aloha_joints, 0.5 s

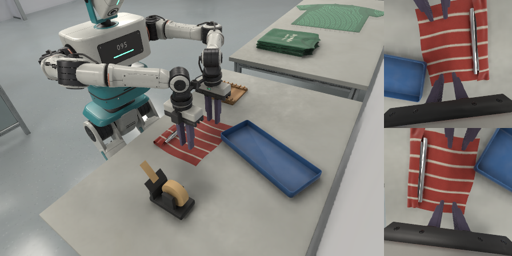R joints 106 11 -114 65 -66 79 132, 558 -75 42, -1 0 -100, 99 11 -1, 26. L joints 89 20 -84 74 -92 95 -30, 539 98 40, 0 0 -100, -99 -10 0, 26. Torso joints 300. Base. Camera 1065 -519 659, -57 53 -63, 73 68 -8
[1.559, 0.349, -1.473, 1.296, -1.606, 1.661, -0.523, 0.20, 1.846, 0.196, -1.984, 1.128, -1.157, 1.382, 2.299, 0.20, 0.300, 0.000, 0.000, 0.000]

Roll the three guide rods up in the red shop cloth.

[1.550, 0.289, -1.485, 1.104, -1.627, 1.634, -0.656, 0.20, 1.774, 0.090, -1.980, 0.870, -1.158, 1.416, 2.169, 0.20, 0.300, 0.000, 0.000, 0.000]
